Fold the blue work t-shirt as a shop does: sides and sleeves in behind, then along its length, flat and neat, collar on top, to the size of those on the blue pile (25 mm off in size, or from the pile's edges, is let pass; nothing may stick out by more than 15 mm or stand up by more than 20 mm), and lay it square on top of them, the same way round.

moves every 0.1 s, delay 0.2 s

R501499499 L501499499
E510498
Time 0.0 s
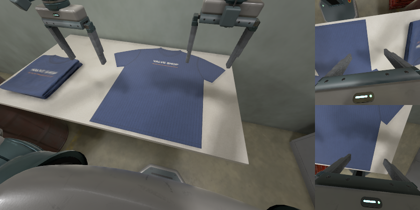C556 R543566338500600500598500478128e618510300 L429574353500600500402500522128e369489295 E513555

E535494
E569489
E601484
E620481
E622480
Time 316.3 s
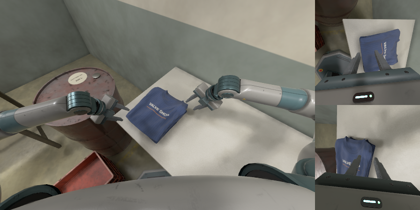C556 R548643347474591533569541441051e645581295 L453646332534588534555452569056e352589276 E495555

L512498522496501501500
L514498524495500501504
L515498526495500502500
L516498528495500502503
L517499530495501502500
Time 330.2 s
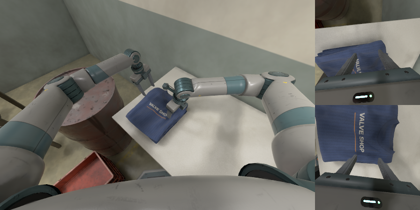C556 R524656342498598519572488569083e610584326 L484657386527596500561483577083e409588323 E495555

L515499510498501507488
L519501512498501509500
L521503513498501510488
L520508513498501510500
L518513511498501510495
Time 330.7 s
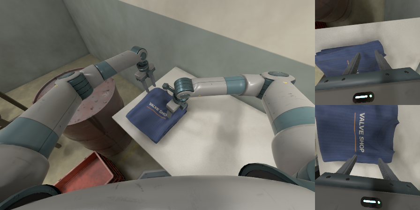C556 R524656342498598519572488569083e610584326 L489657390519598497563490577046e419586327 E495555

L513519508499501508500
L508522505499501507500
L503523502
L501521500
L500518499501500501500
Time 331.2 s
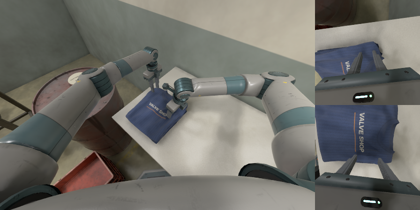C556 R524656342498598519572488569083e609584326 L495664394508600494565500576040e439583329 E495555

L499515499
L500512498
L499508498
L500505498
L499503498
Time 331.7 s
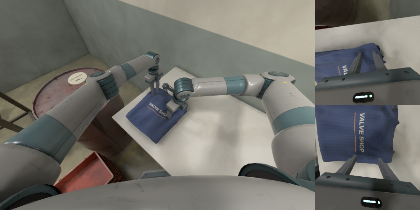C556 R524656342498598519572488569083e610584326 L496671395506600494565501576040e445586328 E495555

L500502498
L500501497
L501500496
L502500496
L502500495
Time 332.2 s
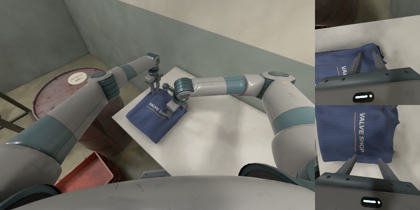C556 R524656342498598519572488569083e610584326 L496672395506600494565500576040e446587328 E495555

L503500495
L503499495
L502499495
hold
hold
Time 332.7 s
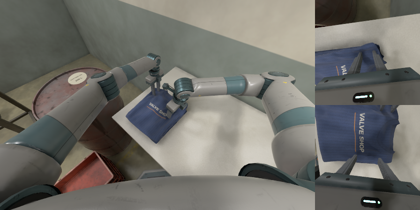C556 R524656342498598519572488569083e610584326 L497672394506600494565500576040e446587328 E495555

L500500497
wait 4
L501499497
hold
L502499496
L502499495
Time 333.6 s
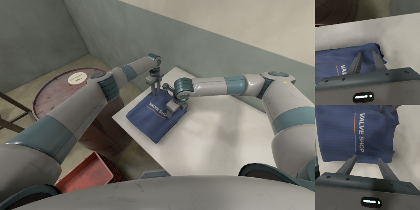C556 R524656342498598519572488569083e610584326 L497672393506600494565500576040e445588328 E495555

L502500495
L502500496
hold
L501499497
L500498497
